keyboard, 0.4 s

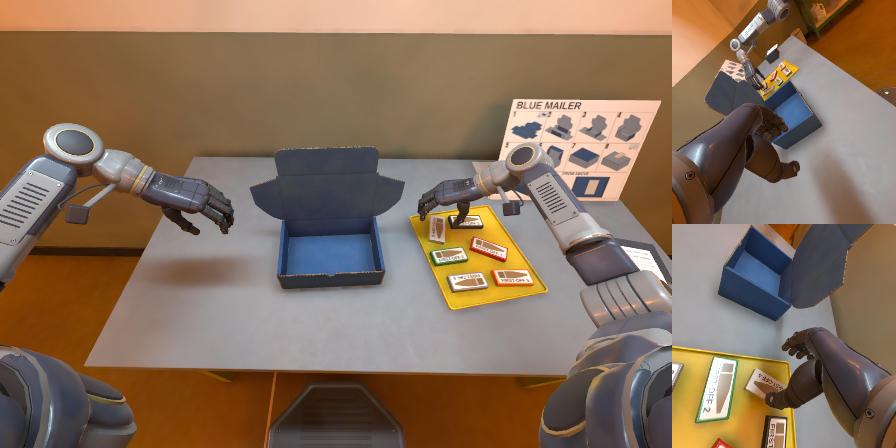R 283 565 446, -1 100 2, -97 -2 24, 74, tips 15 2 124, 21 91 125, 4 91 125, -12 92 122, -28 93 108. L -267 452 330, 14 99 0, -99 14 -2, 51, tips 15 -14 124, 21 -80 125, 4 -81 125, -12 -81 122, -28 -83 109. Base. Head 0 53. Camera 655, 0 80 60, 100 0 0

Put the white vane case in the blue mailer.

R> d13 f17 w11 k1 e1 little 1 -2 1 L> s1
